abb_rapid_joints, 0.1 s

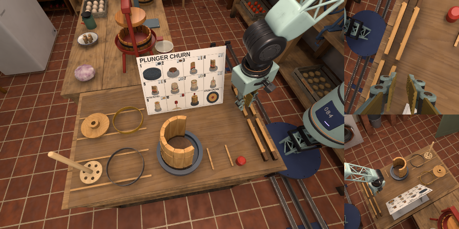R joints 5 35 115 -4 43 74, 634 -67 979, -22 -3 -97, 95 24 -22, 24. Torso joints 155. Camera 1009 291 1593, -6 -50 -86, -99 16 -2
MoveAbsJ [4.9,34.6,115.2,-3.8,43.1,74.3], vmax, fine, tool0;
g_MoveTo 24.1;
Set_torso [155.0];

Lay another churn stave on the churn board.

MoveAbsJ [3.4,33.6,112.4,-3.5,46.2,66.2], vmax, fine, tool0;
g_MoveTo 29.1;
